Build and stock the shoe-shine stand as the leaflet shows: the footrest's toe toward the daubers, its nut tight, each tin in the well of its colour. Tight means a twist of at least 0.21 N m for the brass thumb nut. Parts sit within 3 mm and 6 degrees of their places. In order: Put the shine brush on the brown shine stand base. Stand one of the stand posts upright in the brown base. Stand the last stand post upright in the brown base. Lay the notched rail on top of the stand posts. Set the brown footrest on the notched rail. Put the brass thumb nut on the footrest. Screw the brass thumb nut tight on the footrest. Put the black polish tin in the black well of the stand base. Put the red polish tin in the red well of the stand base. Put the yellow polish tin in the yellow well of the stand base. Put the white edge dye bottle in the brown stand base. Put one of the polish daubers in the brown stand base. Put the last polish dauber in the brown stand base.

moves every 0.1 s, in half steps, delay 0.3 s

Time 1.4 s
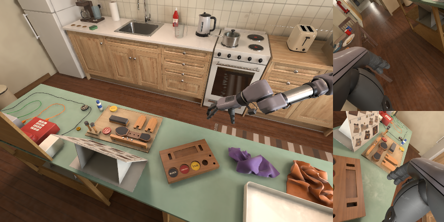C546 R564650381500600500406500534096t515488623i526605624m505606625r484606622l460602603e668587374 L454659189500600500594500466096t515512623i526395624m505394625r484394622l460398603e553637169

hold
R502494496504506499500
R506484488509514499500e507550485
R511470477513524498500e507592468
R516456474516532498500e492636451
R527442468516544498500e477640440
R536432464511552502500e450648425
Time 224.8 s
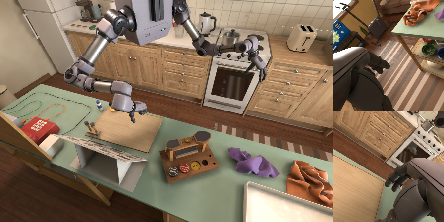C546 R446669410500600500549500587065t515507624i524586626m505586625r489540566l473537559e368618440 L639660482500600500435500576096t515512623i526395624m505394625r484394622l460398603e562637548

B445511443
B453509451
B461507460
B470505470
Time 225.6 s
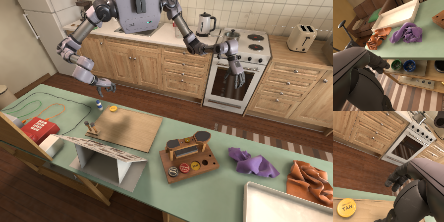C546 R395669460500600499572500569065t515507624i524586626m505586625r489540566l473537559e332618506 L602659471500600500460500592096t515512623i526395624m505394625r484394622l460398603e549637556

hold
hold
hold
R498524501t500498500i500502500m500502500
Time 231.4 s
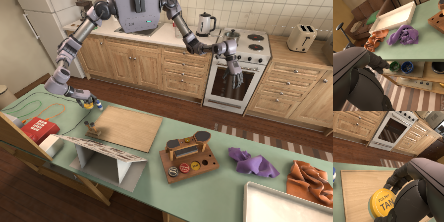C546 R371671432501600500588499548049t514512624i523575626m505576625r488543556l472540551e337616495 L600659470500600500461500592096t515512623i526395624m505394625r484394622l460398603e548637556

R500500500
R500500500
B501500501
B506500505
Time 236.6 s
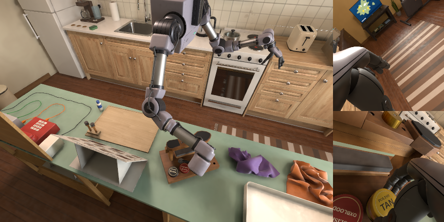C546 R537708352500600501539499592049t515512624i523575626m505576625r488543556l472540551e482633385 L693659523500600500410500545096t515512623i526395624m505394625r484394622l460398603e598637554

hold
R502502499
R502506499
R502508499
R500510500
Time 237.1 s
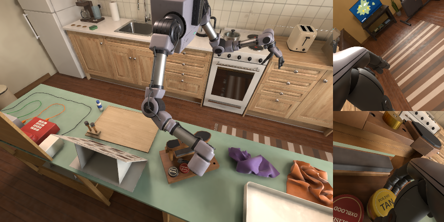C546 R537708352500600501539499592049t515512624i523575626m505576625r488543556l472540551e482633385 L693659523500600500410500545096t515512623i526395624m505394625r484394622l460398603e598637554

R500510500
R500510500
R500510500
R500508500
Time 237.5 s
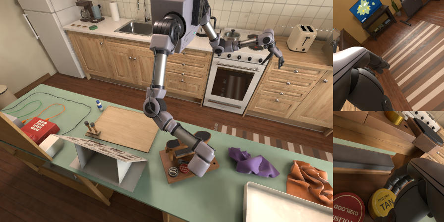C546 R537710352500600501539499592049t515512624i523575626m505575625r488543556l472540551e483634385 L693659523500600500410500545096t515512623i526395624m505394625r484394622l460398603e598637554

R500500500
R498500501
hold
hold
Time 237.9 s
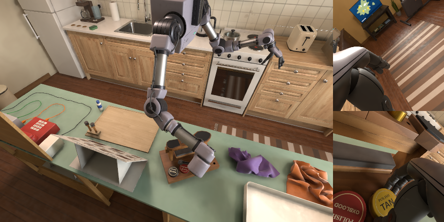C546 R537711352500600501538499592049t515512624i523575626m505576625r488543556l472540551e484634385 L693659523500600500410500545096t515512623i526395624m505394625r484394622l460398603e598637554

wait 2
Rt501517498i500491498m500492498
Rt500507499i500496499m500496499
R498500501500502500500t501500500i500501500m500501500
Rt501500500
R500500500500500500500t501500500i500501500m500501500
Rt500499500i500501500m500501500
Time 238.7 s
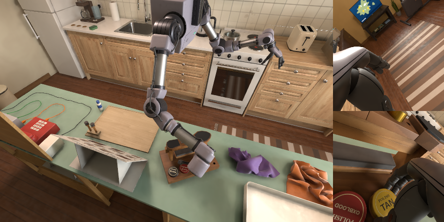C546 R537711352500600501539499592050t514511624i523575625m505576625r488543556l472540551e484634385 L693659523500600500410500545096t515512623i526395624m505394625r484394622l460398603e598637554

Rt500498500i500502500m500502500
Rt500495500i501507500m500507500r500499502l500499502
Rt500495500i501509500m500508500r500499505l500499504
Rt500498500r500497506l501498505
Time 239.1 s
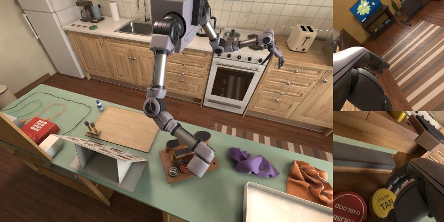C546 R537711352500600501539499592054t515509624i523577625m505578625r488543556l472540551e484634385 L693659523500600500410500545096t515512623i526395624m505394625r484394622l460398603e598637554

Rt500501500r500498506l500499505
R500482500t500502500r500499505l500499504
R500460500l500500503
R499436496t500501500
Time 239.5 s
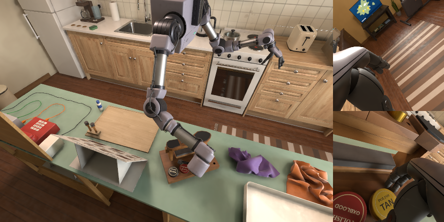C546 R537711352500600501539499592066t515505624i524586626m505586625r489540561l473538555e484634385 L693659523500600500410500545096t515512623i526395624m505394625r484394622l460398603e598637554

R503420493r500500501l500500501
R506406491
R506400491
R505400489
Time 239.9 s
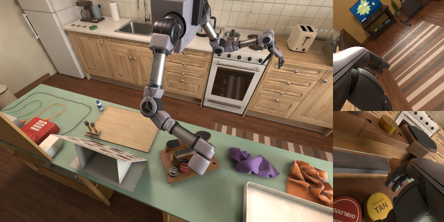C546 R537704352500600501539500592065t515507624i524586626m505586625r489540565l473538559e479631383 L693659523500600500410500545096t515512623i526395624m505394625r484394622l460398603e598637554

R503412490
R504422492
R504432495500498500500
R502458496
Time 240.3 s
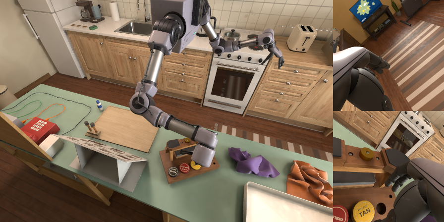C546 R538681350499600500539500592065t515507624i524586626m505586625r489540566l473538559e469615373 L693659523500600500410500545096t515512623i526395624m505394625r484394622l460398603e598637554

R502484499
R500498500
hold
hold
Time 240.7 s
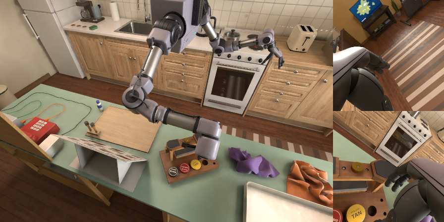C546 R539670349499600500538500593065t515507624i524586626m505586625r489540566l473538559e467607369 L693659523500600500410500545096t515512623i526395624m505394625r484394622l460398603e598637554

B499500497
B497501490
B494501481
B491502472
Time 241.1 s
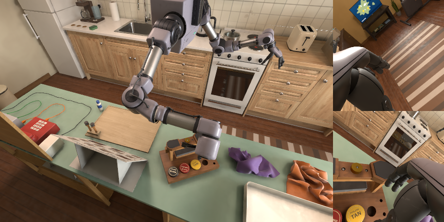C546 R539670349500600500538500592065t515507624i524586626m505586625r489540566l473538559e467607369 L693659523500600500411500545096t515512623i526395624m505394625r484394622l460398603e598637554

B488502464
B485503456
B483504448
B481504441
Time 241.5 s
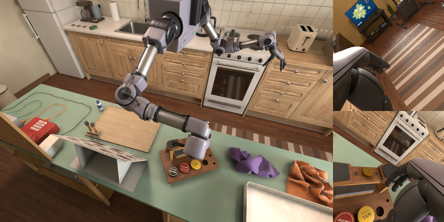C546 R525670350500600500545500589065t515507624i524586626m505586625r489540566l473538559e455607375 L692659512500600500414500551096t515512623i526395624m505394625r484394622l460398603e599637550

B479505435
B477505430
B476506424
B474506420
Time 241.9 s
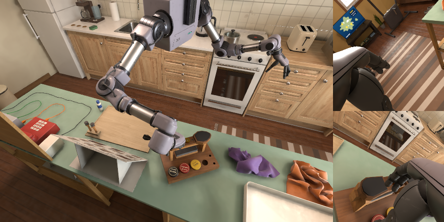C546 R495670355500600500559500581065t515507624i524586626m505586625r489540566l473538559e430607391 L687659487500600500424500565096t515512623i526395624m505394625r484394622l460398603e601637540

B473507416
B473507415
B473507415
B472507413
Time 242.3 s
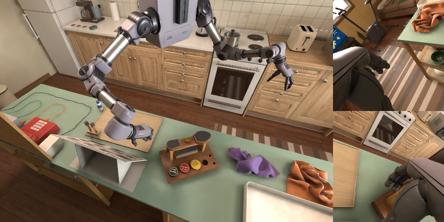C546 R456670370500600500576500565065t515507624i524586626m505586625r489540566l473538559e401607420 L672659455500600500440500580096t515512623i526395624m505394625r484394622l460398603e601637526

B472507415
B473507416
B474507417
B474506420
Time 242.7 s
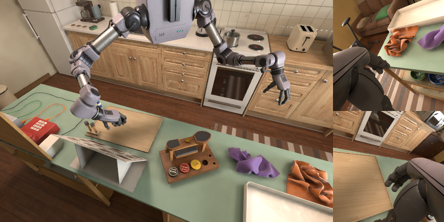C546 R418670396500600500590500545065t515507624i524586626m505586625r489540566l473538559e378607458 L649659426500600500462500592096t515512623i526395624m505394625r484394622l460398603e598637512

B475506424
B477505430
B480505436
B482504441
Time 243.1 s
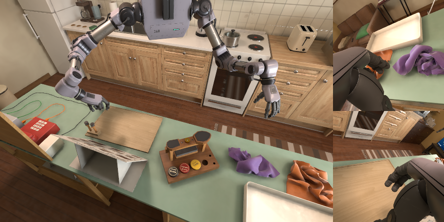C546 R390670428500600500597500523065t515507624i524586626m505586625r489540566l473538559e365607498 L622659404500600500484500599096t515512623i526395624m505394625r484394622l460398603e592637499

B484504449
B486503457
B488502465
B491502473
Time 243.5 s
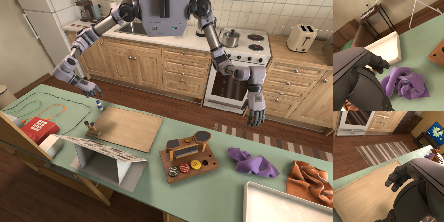C546 R376670452500600500600500507065t515507624i524586626m505586625r489540566l473538559e362607522 L601659392500600500500500600096t515512623i526395624m505394625r484394622l460398603e587637492

B494501481
B497501490
hold
hold
